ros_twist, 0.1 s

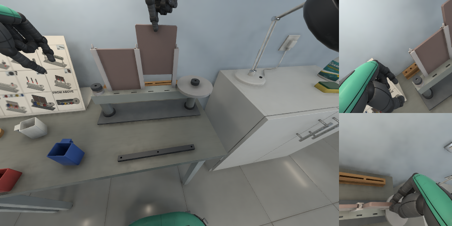R 619 -30 335, -7 1 -100, 89 -45 -7, 0, tips 12 37 126, 17 48 124, 6 44 68, -10 41 60, -22 40 55. L 533 247 273, 16 -10 -98, -98 9 -17, 17, tips 15 -24 125, 15 -69 126, 6 -44 75, -10 -40 66, -21 -39 60. Base. Head -8 30. Camera 221 -12 403, 66 -12 -74, -13 -99 4

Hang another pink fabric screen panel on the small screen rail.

right_twist: {linear: {x: 0.002, y: -0.001, z: -0.026}, angular: {x: 0.00, y: 0.00, z: 0.00}}
right_gripper: {position: 0.000}
right_thumb: {thumb_x: 0.000, thumb_y: 0.000, thumb_z: 0.000}
right_index: {index_x: 0.000, index_y: 0.000, index_z: 0.000}
right_middle: {middle_x: 0.000, middle_y: 0.000, middle_z: 0.000}
right_ring: {ring_x: 0.000, ring_y: 0.000, ring_z: 0.000}
right_little: {little_x: 0.000, little_y: 0.000, little_z: 0.000}
left_twist: {linear: {x: 0.000, y: 0.000, z: 0.000}, angular: {x: 0.00, y: 0.00, z: 0.00}}
left_gripper: {position: 0.017}
left_thumb: {thumb_x: 0.000, thumb_y: 0.000, thumb_z: 0.000}
left_index: {index_x: 0.000, index_y: 0.000, index_z: 0.000}
left_middle: {middle_x: 0.000, middle_y: 0.000, middle_z: 0.000}
left_ring: {ring_x: 0.000, ring_y: 0.000, ring_z: 0.000}
left_little: {little_x: 0.000, little_y: 0.000, little_z: 0.000}
cmd_vel: {linear: {x: 0.000, y: 0.000}, angular: {z: 0.00}}
head: {pan: 0.00, tilt: 0.00}
